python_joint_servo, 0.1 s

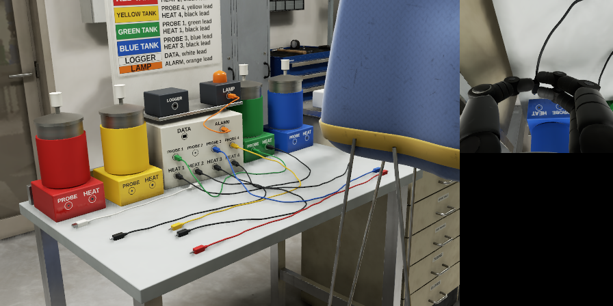R joints 83 83 -110 91 -52 -6 24, 626 -780 88, 19 -4 -98, 28 96 1, 5, tips 0 -16 158, 15 10 160, -15 13 160. Torso joints 856. Base. Camera -270 896 575, 62 -73 -28, -77 -64 -3
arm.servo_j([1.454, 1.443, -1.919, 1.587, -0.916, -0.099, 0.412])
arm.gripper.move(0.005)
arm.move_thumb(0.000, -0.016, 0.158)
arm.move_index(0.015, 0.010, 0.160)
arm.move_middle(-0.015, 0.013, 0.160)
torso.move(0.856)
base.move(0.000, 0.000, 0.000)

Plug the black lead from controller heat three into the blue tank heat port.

arm.servo_j([1.486, 1.384, -1.992, 1.513, -0.859, -0.057, 0.351])
arm.gripper.move(0.000)
arm.move_thumb(0.000, -0.010, 0.155)
arm.move_index(0.015, 0.004, 0.157)
arm.move_middle(-0.015, 0.007, 0.157)
torso.move(0.855)
